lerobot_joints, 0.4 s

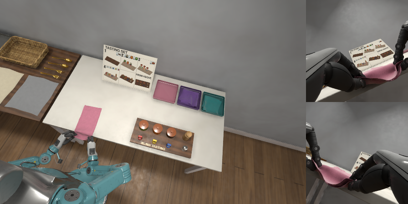R joints 47 31 -121 94 -71 -79 147, 392 -62 826, 66 50 -57, 64 3 77, 0, tips 15 38 126, 22 52 126, 4 51 126. L joints -1 25 -54 94 -107 -39 140, 390 50 827, 70 -44 -57, -64 -3 -77, 0, tips 16 -39 125, 23 -50 125, 5 -48 126. Torso joints 357. Base. Camera 171 -463 2051, 46 3 -89, 25 -96 10
{"right_j1.pos": 47.4, "right_j2.pos": 31.1, "right_j3.pos": -121.2, "right_j4.pos": 94.3, "right_j5.pos": -71.0, "right_j6.pos": -78.8, "right_j7.pos": 147.5, "right_grip.pos": 0, "right_thumb_x.pos": 15.2, "right_thumb_y.pos": 38.0, "right_thumb_z.pos": 125.9, "right_index_x.pos": 21.7, "right_index_y.pos": 51.9, "right_index_z.pos": 126.1, "right_middle_x.pos": 4.0, "right_middle_y.pos": 50.9, "right_middle_z.pos": 126.3, "left_j1.pos": -0.7, "left_j2.pos": 25.2, "left_j3.pos": -54.2, "left_j4.pos": 94.1, "left_j5.pos": -106.7, "left_j6.pos": -39.4, "left_j7.pos": 140.5, "left_grip.pos": 0, "left_thumb_x.pos": 15.7, "left_thumb_y.pos": -39.2, "left_thumb_z.pos": 125.3, "left_index_x.pos": 22.7, "left_index_y.pos": -49.5, "left_index_z.pos": 125.4, "left_middle_x.pos": 4.7, "left_middle_y.pos": -47.9, "left_middle_z.pos": 125.6, "t1.pos": 357.2, "forward.pos": 0.0, "left.pos": 0.0, "turn_left.pos": 0.0}

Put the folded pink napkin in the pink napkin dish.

{"right_j1.pos": 50.9, "right_j2.pos": 34.6, "right_j3.pos": -119.5, "right_j4.pos": 102.6, "right_j5.pos": -66.5, "right_j6.pos": -75.5, "right_j7.pos": 142.9, "right_grip.pos": 0, "right_thumb_x.pos": 17.9, "right_thumb_y.pos": 67.6, "right_thumb_z.pos": 112.9, "right_index_x.pos": 19.2, "right_index_y.pos": 34.1, "right_index_z.pos": 118.1, "right_middle_x.pos": 4.9, "right_middle_y.pos": 41.5, "right_middle_z.pos": 121.4, "left_j1.pos": -3.4, "left_j2.pos": 25.2, "left_j3.pos": -48.4, "left_j4.pos": 102.7, "left_j5.pos": -95.5, "left_j6.pos": -32.1, "left_j7.pos": 128.0, "left_grip.pos": 1, "left_thumb_x.pos": 17.5, "left_thumb_y.pos": -66.9, "left_thumb_z.pos": 112.9, "left_index_x.pos": 18.7, "left_index_y.pos": -32.6, "left_index_z.pos": 117.5, "left_middle_x.pos": 5.0, "left_middle_y.pos": -39.9, "left_middle_z.pos": 121.0, "t1.pos": 357.3, "forward.pos": 0.0, "left.pos": 0.0, "turn_left.pos": 0.0}
